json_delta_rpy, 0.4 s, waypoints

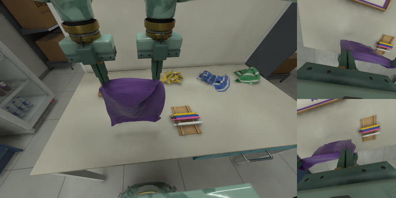R 446 -60 1107, 0 0 -100, 0 -100 0, 2. L 443 109 1107, 1 0 -100, 1 -100 0, 2. Base. Head -6 49. Camera 169 -7 1309, 66 -6 -75, -10 -100 0

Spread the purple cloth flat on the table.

{"right": {"position": {"x": -10.5, "y": -1.1, "z": 19.1}, "rotation": {"roll": -0.1, "pitch": 0.3, "yaw": 0.0}, "grip": 0.00}, "left": {"position": {"x": -10.9, "y": 0.1, "z": 18.0}, "rotation": {"roll": 0.5, "pitch": 0.1, "yaw": -0.4}, "grip": 0.00}, "base": {"forward": -0.1, "left": 0.1, "turn_left": 0.0}}
